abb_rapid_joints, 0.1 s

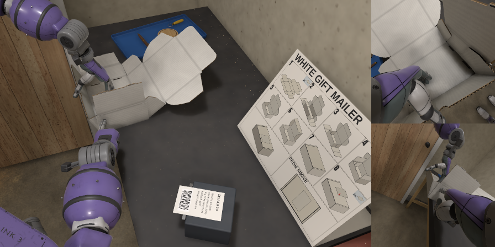R joints 53 48 -68 116 42 -35 5, 389 -28 836, 12 19 -97, 48 85 22, 0, tips 25 84 87, 27 145 96, 5 40 64, -10 38 59. L joints 100 52 -104 101 74 -62 45, 441 204 864, -48 4 -88, -86 16 48, 96, tips 14 4 124, 21 -111 122, 5 -105 124, -11 -111 120. Torso joints 469. Base. Camera 242 -648 1615, 38 56 -74, 82 -57 0
T_ROB_R: MoveAbsJ [53.5,47.6,-68.3,116.2,42.2,-35.1,5.4], vmax, fine, tool0;
T_ROB_R: g_MoveTo 0.0;
T_ROB_R: Set_thumb [24.5,83.9,87.4];
T_ROB_R: Set_index [26.7,144.8,95.7];
T_ROB_R: Set_middle [5.3,40.4,64.2];
T_ROB_R: Set_ring [-10.1,37.6,58.7];
T_ROB_L: MoveAbsJ [100.1,52.0,-103.7,100.6,74.3,-61.6,44.6], vmax, fine, tool0;
T_ROB_L: g_MoveTo 96.0;
T_ROB_L: Set_thumb [14.2,3.6,124.0];
T_ROB_L: Set_index [20.8,-111.1,122.0];
T_ROB_L: Set_middle [4.8,-104.5,124.4];
T_ROB_L: Set_ring [-11.0,-110.9,120.2];
Set_torso [469.5];
Set_base [0.0,0.0,0.0];

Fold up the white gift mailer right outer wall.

T_ROB_R: MoveAbsJ [58.9,42.8,-69.5,116.0,44.4,-45.8,7.2], vmax, fine, tool0;
T_ROB_R: Set_index [31.5,148.3,89.8];
T_ROB_R: Set_middle [5.4,40.0,64.3];
T_ROB_R: Set_ring [-10.0,37.1,59.3];
T_ROB_L: MoveAbsJ [98.7,50.4,-104.2,96.8,77.8,-61.7,41.3], vmax, fine, tool0;
T_ROB_L: Set_thumb [14.8,2.3,124.1];
T_ROB_L: Set_index [20.8,-112.2,121.7];
T_ROB_L: Set_middle [4.8,-123.3,121.6];
T_ROB_L: Set_ring [-11.5,-116.7,118.3];
Set_torso [468.5];
Set_base [-0.1,0.2,0.0];
